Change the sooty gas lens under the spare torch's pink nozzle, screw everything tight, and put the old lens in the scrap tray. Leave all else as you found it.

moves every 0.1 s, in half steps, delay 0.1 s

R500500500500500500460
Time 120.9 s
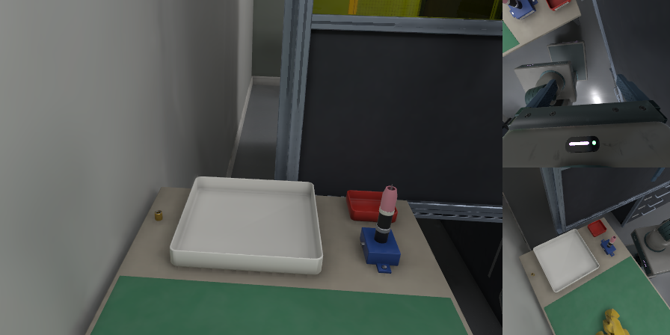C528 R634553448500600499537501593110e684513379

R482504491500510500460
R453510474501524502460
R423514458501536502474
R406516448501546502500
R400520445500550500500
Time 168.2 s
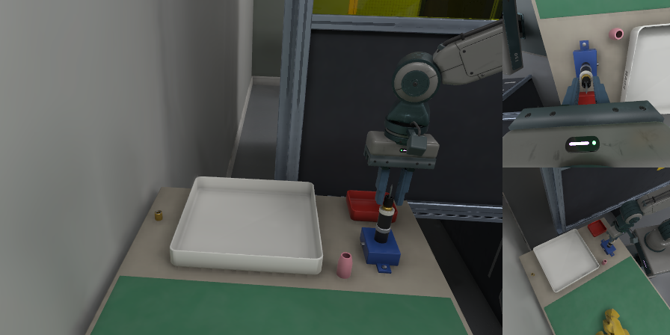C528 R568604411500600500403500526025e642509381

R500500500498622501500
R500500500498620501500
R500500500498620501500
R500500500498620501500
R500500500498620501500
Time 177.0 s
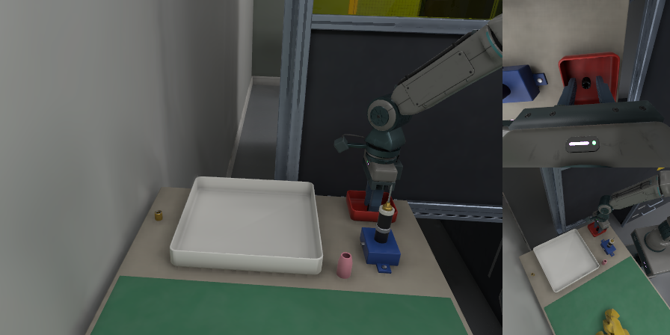C528 R572627445500600500507500600036e622515393

R474402498501500502500
R443422495500502507500
R417448492500502514500
R395474492501504519500
R388490492502504521500
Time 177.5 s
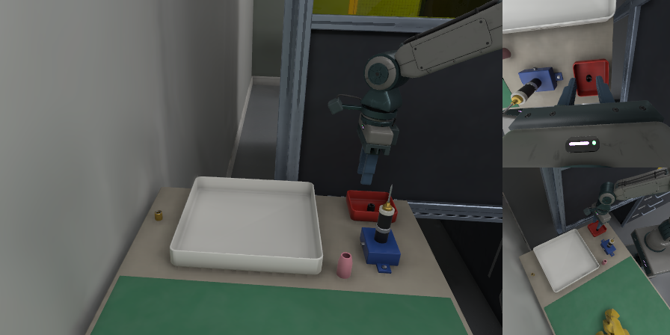C528 R560608444493600501508500600036e624514391

R388496492503504522500
R388498492503504522500
R388498492501504523500
R387498490501504523500
R388498492503504522500
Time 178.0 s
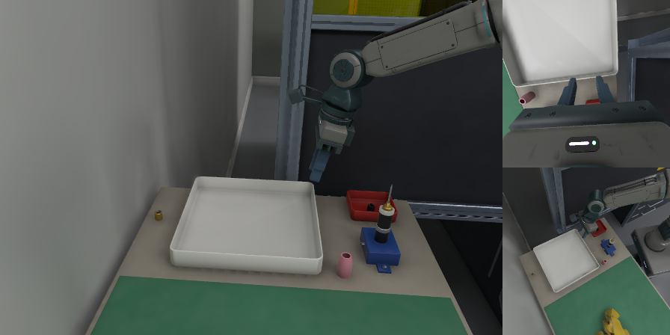C528 R529607442474596503512500599036e612519393

R389498491504504524500
R388498492504504524500
R388498492504504524500e447532500
R388498492503504522500
R388500492503504522500
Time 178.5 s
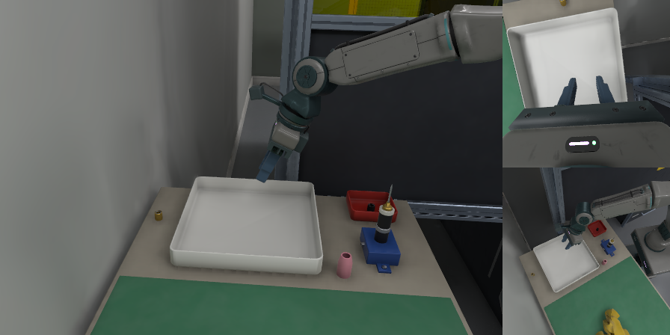C528 R504606440458591507516500599036e600527393

R388500492503504522500
R388506492505504521500
R389516491504504519500
R393528493503504515500
R399542494
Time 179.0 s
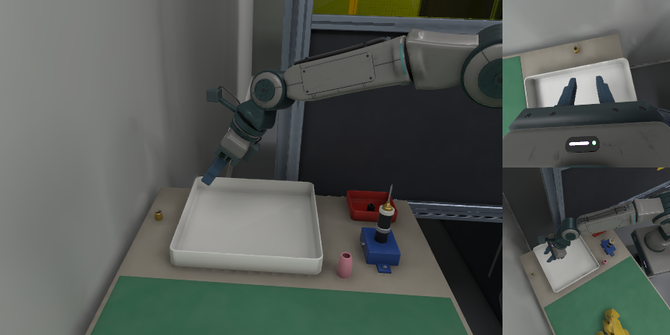C528 R477608437444582510519500598036e585540395

R407552496
R427552496
R448540499
R474522498
R490508500
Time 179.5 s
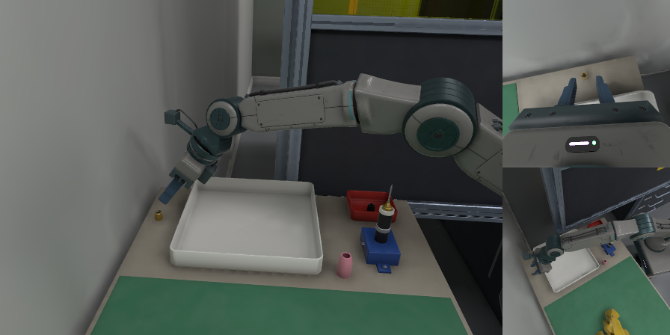C528 R458619436443581511519500598036e572559396

hold
hold
hold
R493518500
R486534500
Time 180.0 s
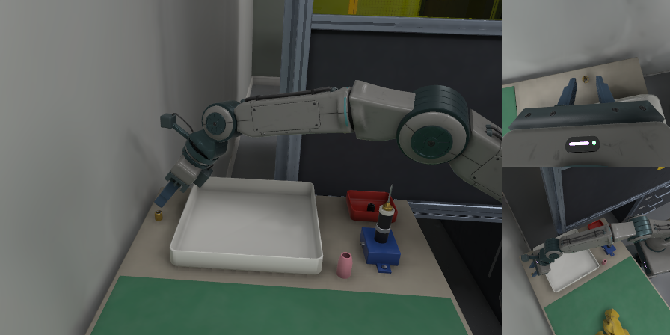C528 R457620436443581511519500598036e572559396

R481546501
R484538501
R490532500
R493526500
R496514501
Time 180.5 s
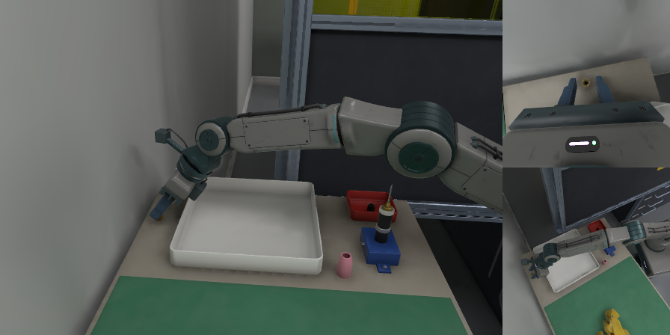C528 R454630436443581511519500598036e568567398

hold
R500500500
hold
R500500500501500502465
hold
hold
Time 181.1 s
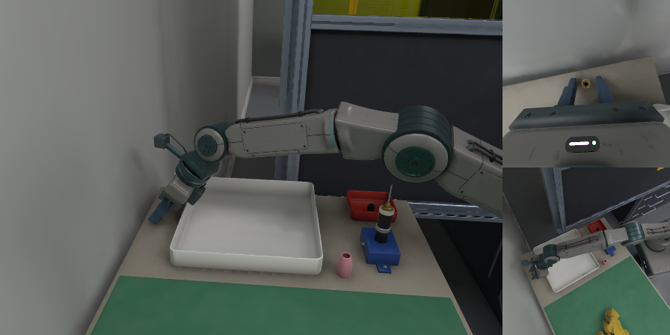C528 R453630436442581512519500598015e568567397

hold
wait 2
R504472499
R509444499
R521412495
R536406492
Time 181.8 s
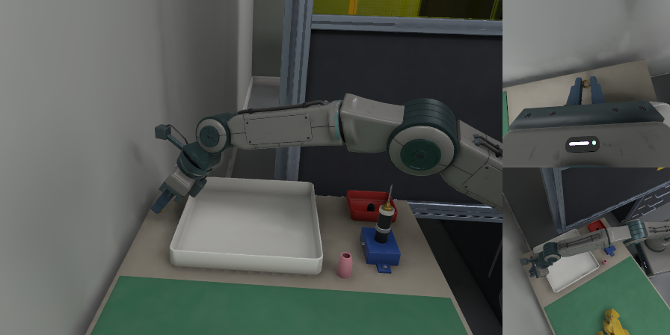C528 R455621435442581512519500598015e570562397

R559410487499502498500
R580426482499504498500e562396463
R592440478500506500500
R596448478500506500500
R599450478499506498500
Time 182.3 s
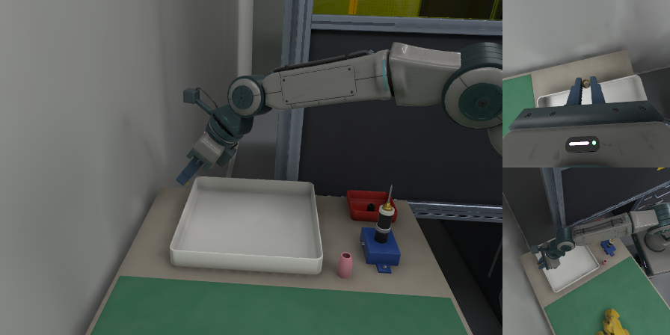C528 R474603431442580514523500597015e587536389

R600452480501506497500
R601454477501506497500
R602456476499506498500
R603460478499506498500
R606466478500506500500
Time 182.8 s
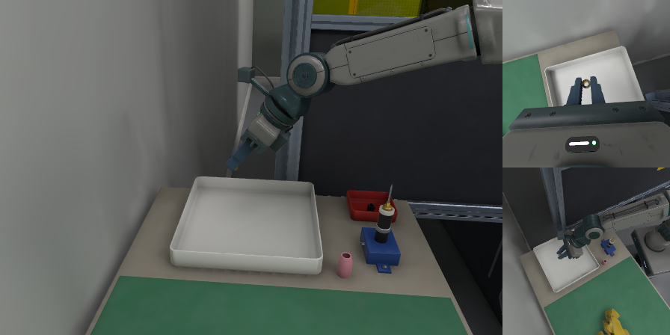C528 R499592426443581516528500596015e610519382

R606474478502506499500
R608478477499506498500
R608482477499506498500
R608488477499506498500
R610494476502506499500
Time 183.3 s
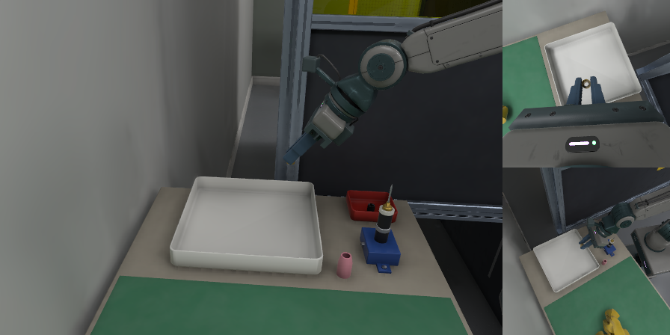C528 R527586420444581519532500595015e637510379

R610500476502506499500
R610502476500506500500
R610502476499504498500
R606502478
R602504479
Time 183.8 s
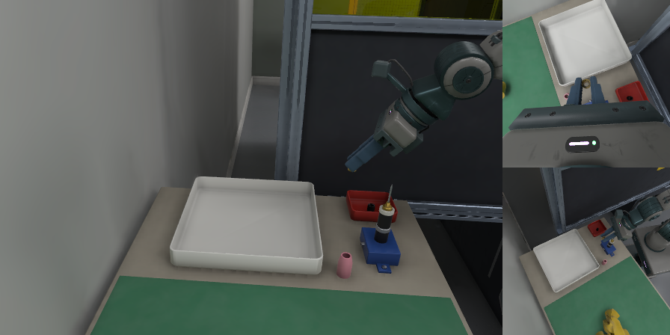C528 R554587414445580521536500593015e667509381

R582504482e590518501
R561502487e567516503
R532500493e536510502
Re512504499
hold
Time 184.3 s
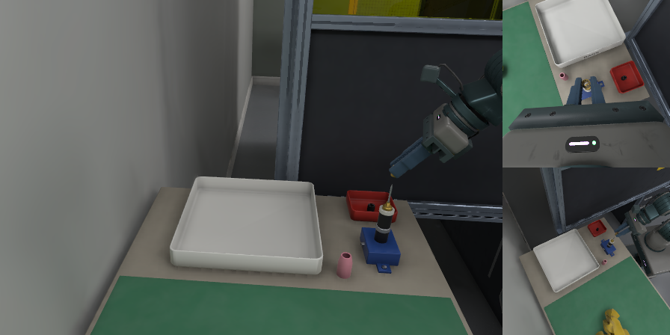C528 R567587411445581521536500593015e681512382

R498500501500502500500
hold
hold
hold
R503516501
R503534501
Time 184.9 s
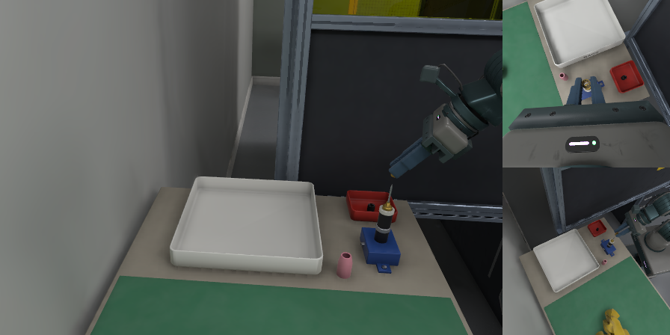C528 R567588411445581522537500593015e681512381

R503546501
R500544500
R500540500
R500536500
R500522500
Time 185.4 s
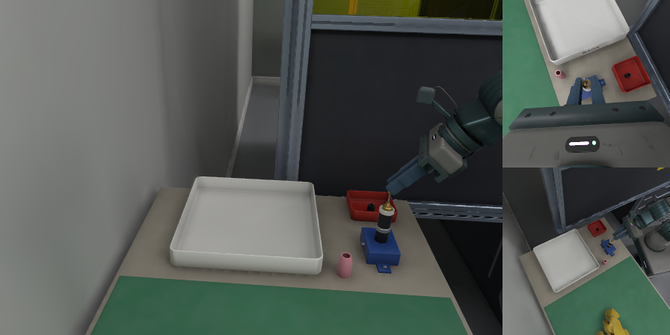C528 R567599411445581522537500593015e676511380

hold
hold
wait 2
R503502501
R503506501
R504510499
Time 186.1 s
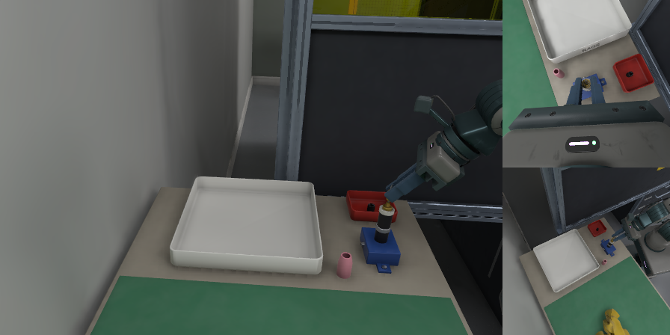C528 R567600411445580522537500593015e675511380

R503512498
R503512498
R503512501
hold
hold
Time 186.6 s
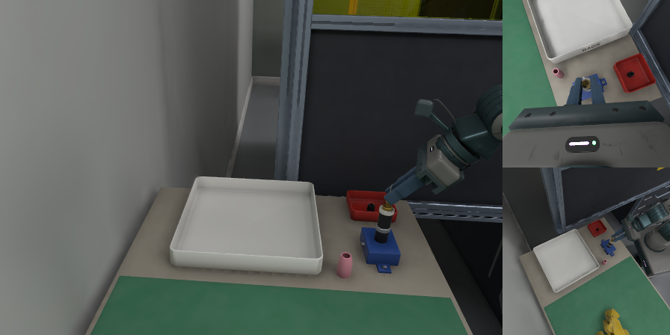C528 R567601411444580522537500593015e674510380

R503510501499500498500
R502508499500500500500
R502508499501500502500
R502510499501500502500
hold
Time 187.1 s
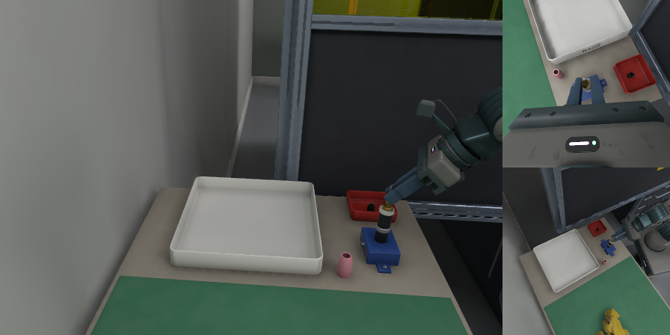C528 R567601411442578523536500593015e674511379

R502510499
hold
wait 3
R502510499
hold
R502508499
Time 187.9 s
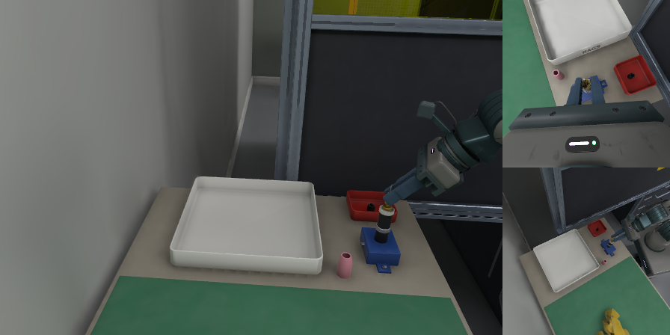C528 R567603411442579522537500593015e673510379

hold
hold
R502500499500500500500
hold
hold
hold
R500500500
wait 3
R500500500500500500516
hold
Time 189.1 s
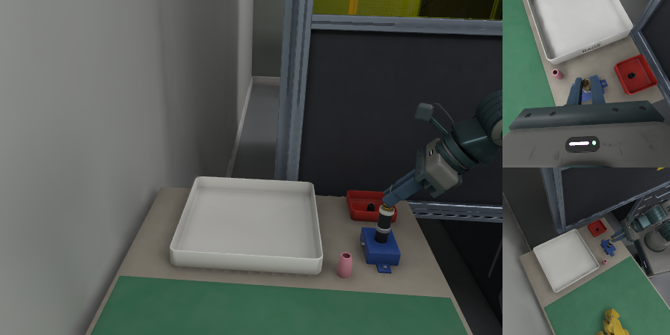C528 R567603411442579522536500593023e673510379

hold
hold
R500500500499500496500
R503502501494500480500
R503504501487498463500
R503504501482494452500
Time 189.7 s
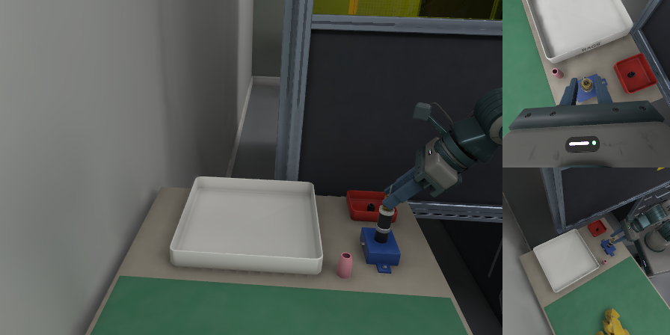C528 R567603411449584520536499593031e670510382

R502504499482482449500
R502502496487456449500
R502502499492428450500
R502502499500406454500
R502504499506390462500
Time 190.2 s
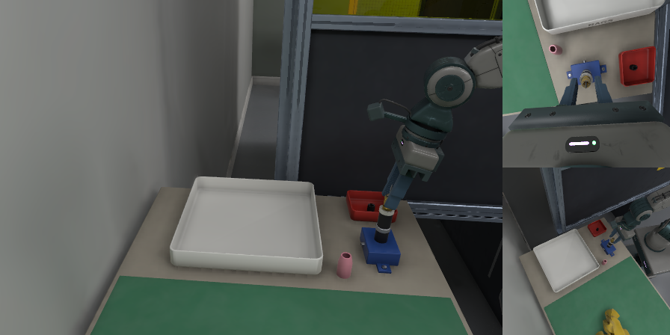C528 R568603411487599501501499600031e648509381

R502502499507382478500
R500500500504376492500
R501500502502376499500
R501500502500374500500
R500500500500376500500
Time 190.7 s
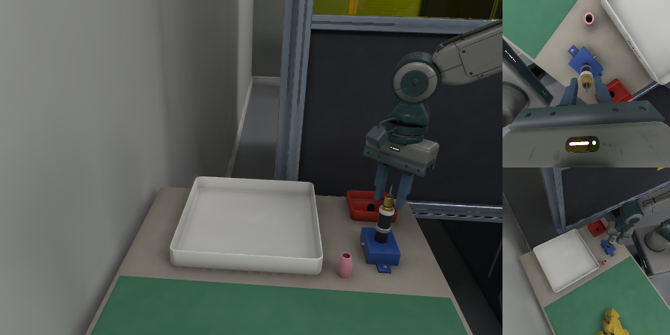C528 R568604411500600500415500552031e642509379

R500500500502376499500
R500500500503376501500
R500500500501374502500
R501500502500374500500
R500500500502386499469
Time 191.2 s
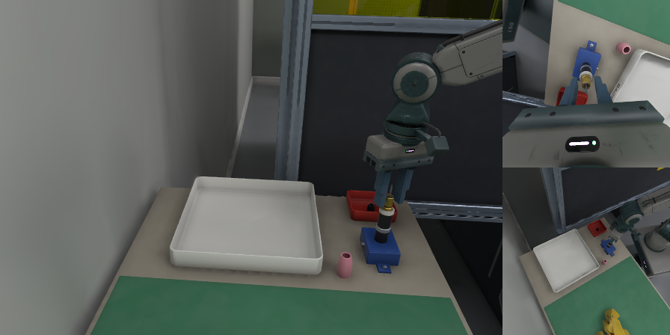C528 R568604411500600500414500449031e642509380

R499500498502428499500
R500500500500470500500
hold
hold
R500502500
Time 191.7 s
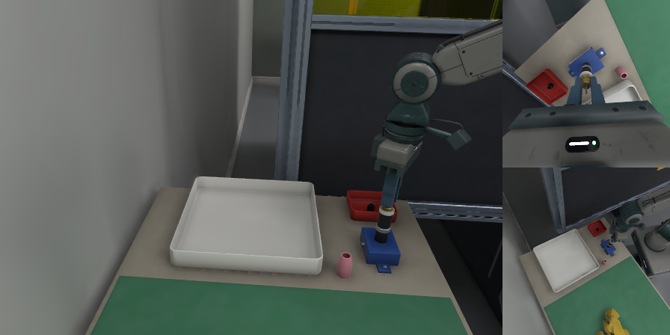C528 R568604411500600500443500418015e642509380

R500504500
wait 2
R500504500500546500500
R500504500500592500500
R500504500498620501500
R500504500498622501500
R500504500498622501500
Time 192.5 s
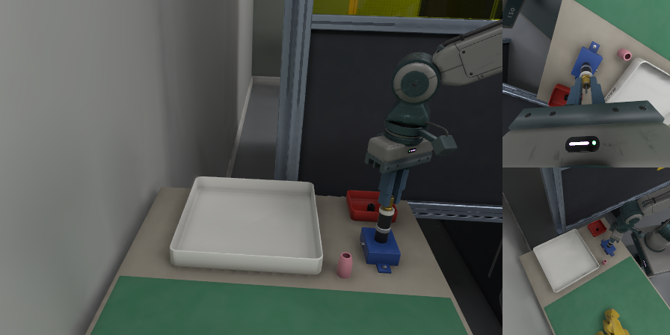C528 R568604411500600500401500484015e642509380

R501504502498622501500
R501504502498622501500
R501504502498622501500
R501504502498622501500
R501504502498624501500
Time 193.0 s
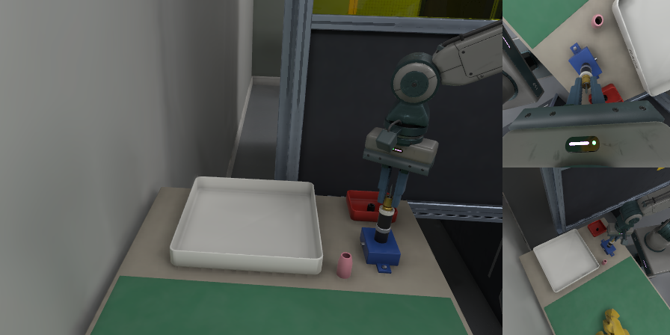C528 R568604411500600500436500577015e642509380

R501504502498624501500
R501504502500622500500
R501504502500622500500
R501504502498622501500
R502504499498622501500
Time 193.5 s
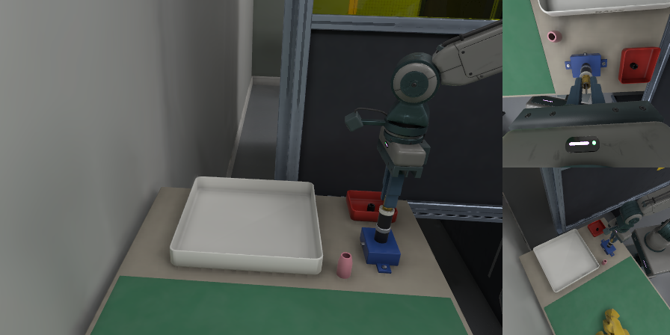C528 R568604411499600500534500594015e642509380

R502504499498622501500
R502504499497622499500
R502504499497622499500
R502504499498624501500
R500504500498624501500
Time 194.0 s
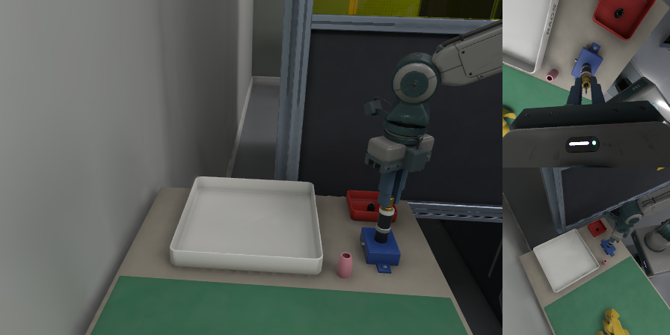C528 R568604411500600501596500528015e642509380

R500504500498622501500
R500504500498622501500
R500504500498622501500
R500504500498622501500
R500504500498622501500
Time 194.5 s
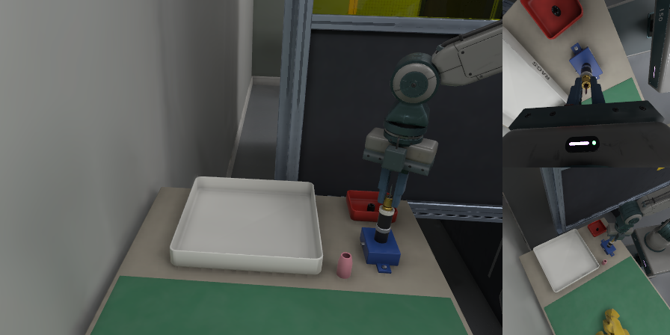C528 R568604411500600500565500424015e641509380

R500504500498622501500
R500504500499622503500
R500504500499616503500
R500504500500576500500
R500504500500534500510
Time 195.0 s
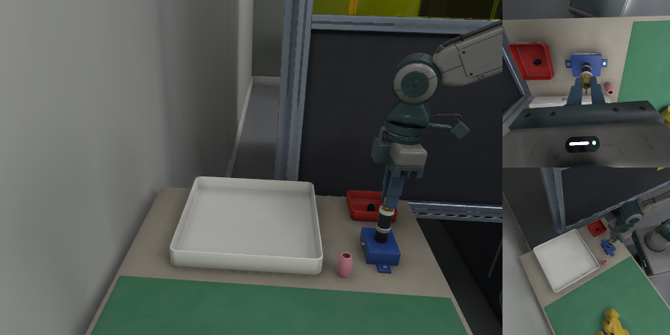C528 R568604411500600500486500401015e642509380

hold
hold
hold
R500500500500492500500
R500500500500454500500
R500500500502412499500
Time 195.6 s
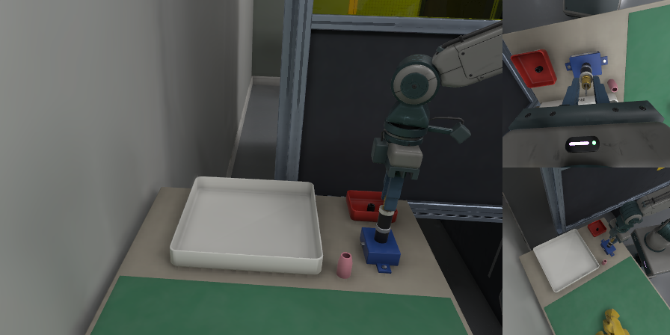C528 R568604411500600500489500401025e642509380

R500500500502386499500
R500498500502380499500
R500498500500378500500
R500498500500378500500
R500500500500380500500
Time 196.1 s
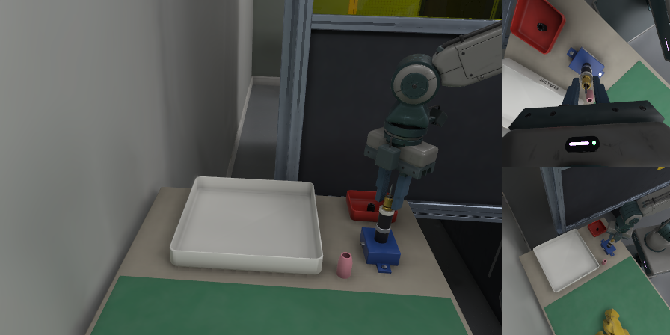C528 R568604411500600500576500436025e642509380

R500500500502380499500
R500500500502380499500
R500500500502380499500
R501500502502380499500
R501500502502378499500
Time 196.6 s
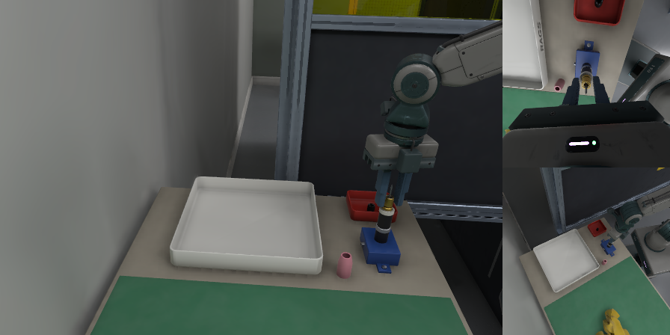C528 R568604411500600500594500533025e642509380

R500498500500378500500
R500498500500380500500
R500498500502380499500
R500500500502380499500
R500500500502380499500
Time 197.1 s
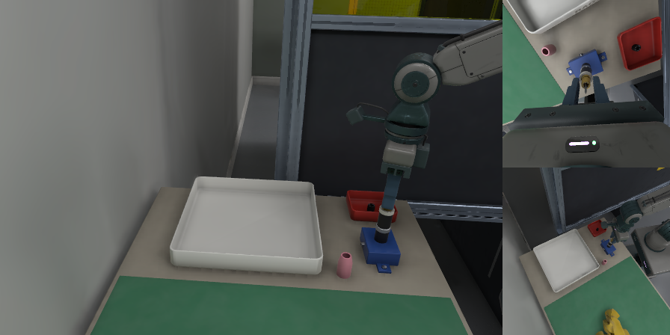C528 R568604411500600500519500598025e642509380

R500500500502380499500
R500500500502378499500
R500500500502378499500
R500500500500380500500
R500498500500388500500
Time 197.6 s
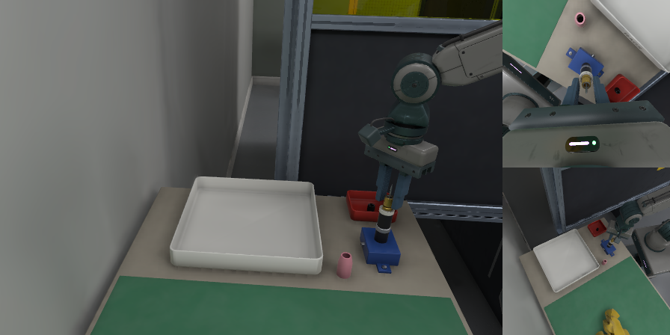C528 R568604411500600500425500566025e642509380

R500498500500426500500
R500500500500468500500
hold
R500500500500500500475
hold
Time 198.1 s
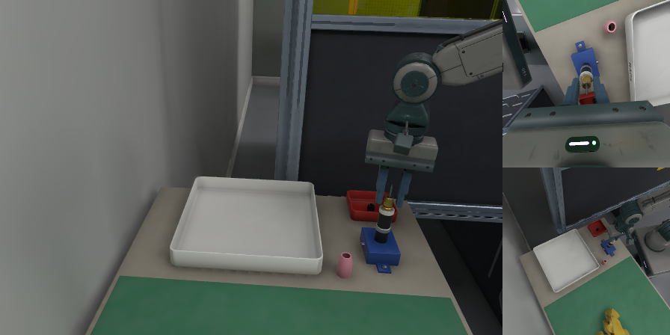C528 R568604411500600500404500528023e642509380

hold
hold
R500500500500508500500
R500500500500546500500
R500500500500590500500
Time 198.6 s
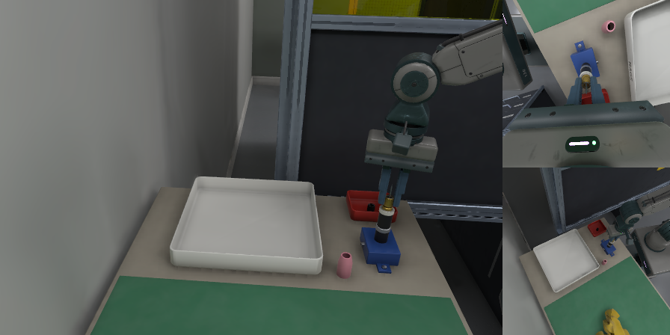C528 R568604411500600500408500538015e642509380

R500500500500614500500
R500500500500620500500
R500500500498620501500
R500500500498622501500
R500500500498622501500e497500492
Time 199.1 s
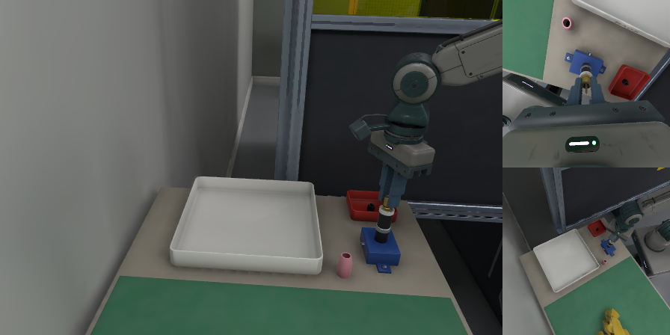C528 R568604411500600500484500599015e642509380

R500500500498620501500
R500500500498628501500
R500500500498632501500
R500500500498622501500
R500500500498620501500
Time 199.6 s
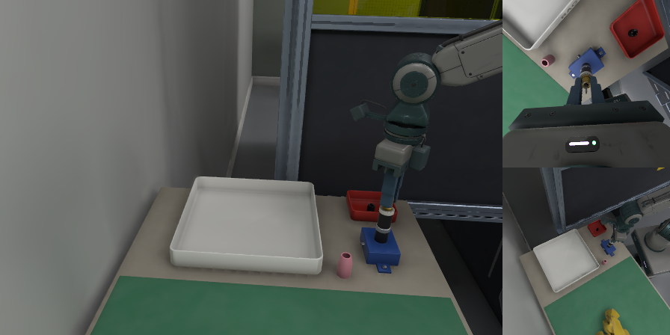C528 R568604411500600500577500564015e641509379

R500500500498620501500
R500500500498622501500
R500500500498622501500
R500500500498620501500
R500500500499620503500
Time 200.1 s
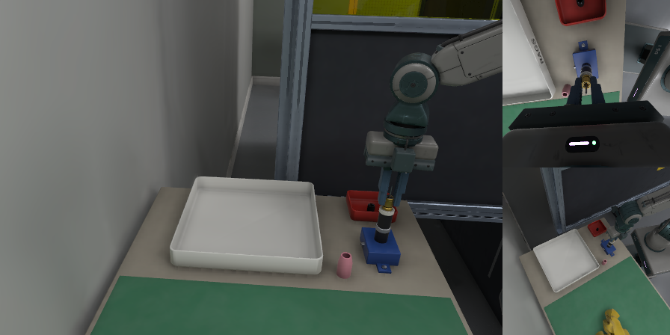C528 R568604411500600500594500466015e641509379

R500500500499620503500
R500500500498620501500
R500500500498620501500
R500500500500622500500
R500500500500614500500
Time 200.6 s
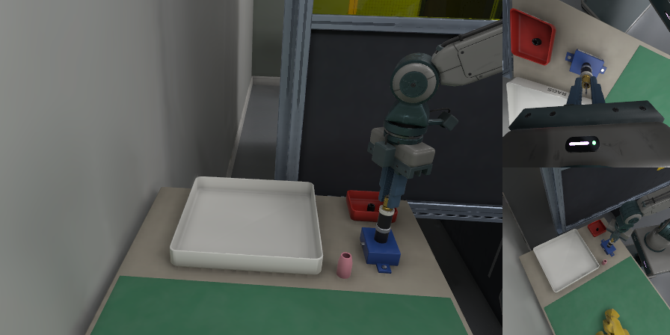C528 R568604411500600500507500400015e641509379

R500500500500574500500
R500500500500532500500
hold
hold
R500500500500498500510
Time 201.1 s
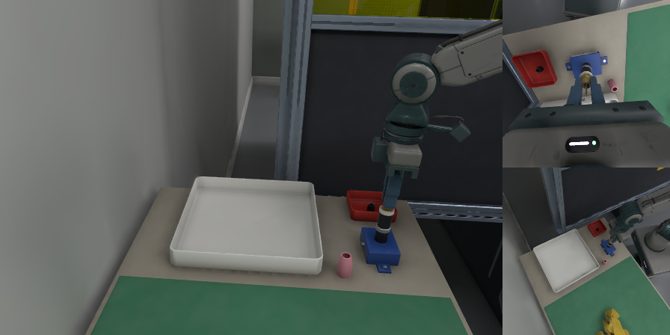C528 R568604411500600500484500401020e641509379

hold
R500500500500492500500
R500500500500454500500
R500500500500412500500
R500500500500386500500
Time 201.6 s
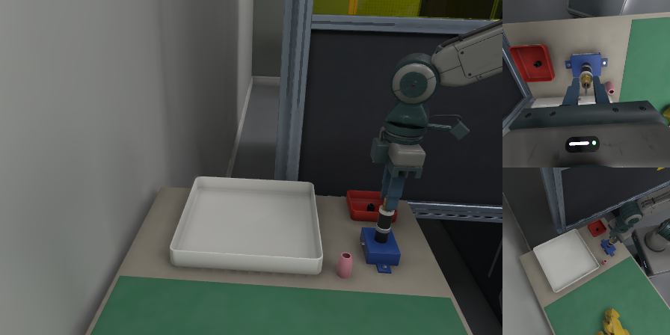C528 R568604411500600500514500401025e641509379

R501500502500380500500
R500500500500378500500
R500500500500380500500
R500500500502380499500
R500500500503380501500
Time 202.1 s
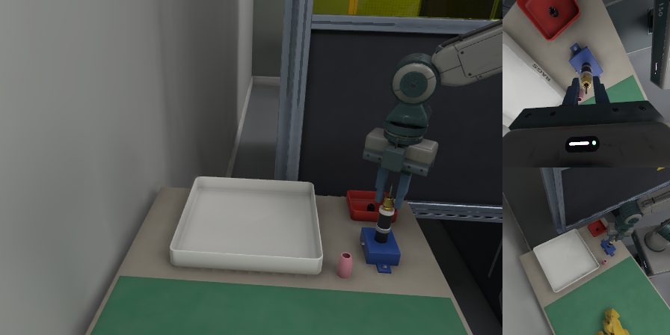C528 R568604411500600500592500462025e641509379

R500500500500378500500
R501500502500378500500
R500500500502380499500
R500500500502380499500
R500498500502380499500
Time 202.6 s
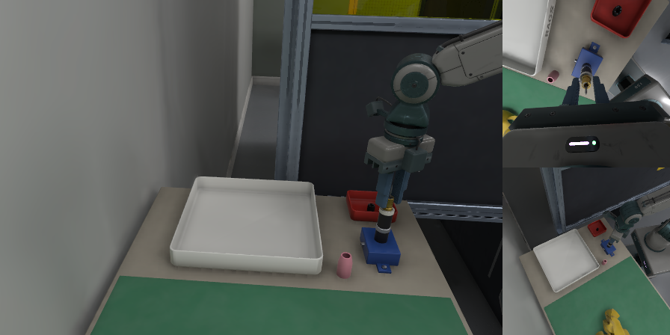C528 R568604411500600500580500561025e642509380

R500500500500380500500
R500500500500380500500
R500500500502378499500
R500500500502378499500
R500500500502380499500
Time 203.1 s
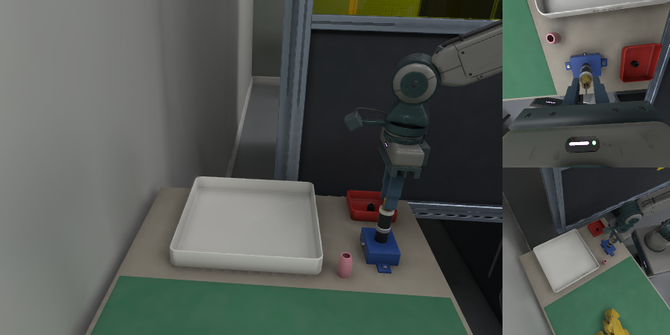C528 R568604411500600500477500597025e642509380

R501500502502380499500
R500500500502380499500
R500500500500380500500
R500500500500388500500
R500500500500426500500
